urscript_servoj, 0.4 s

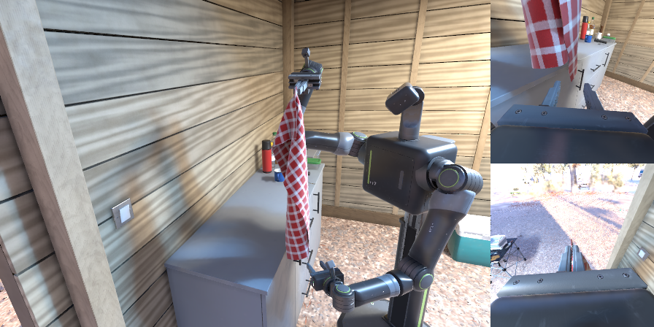R joints 98 24 98 56 -106 20, 532 -61 737, 71 65 -27, 68 -73 5, 3. L joints 23 3 70 84 -96 -88, 499 22 63, -17 -97 -17, -98 18 0, 45. Torso joints 771. Camera 1047 769 830, -33 -88 -34, -93 37 -6
servoj([1.7098, 0.4171, 1.7091, 0.9779, -1.8432, 0.3506]) # right
rq_move(249) # right
servoj([0.4075, 0.0553, 1.2248, 1.4714, -1.6745, -1.5429]) # left
rq_move(151) # left
set_torso([0.771])

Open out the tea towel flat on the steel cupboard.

rq_move(241) # right
servoj([0.4012, -0.0418, 1.2134, 1.3798, -1.6406, -1.5552]) # left
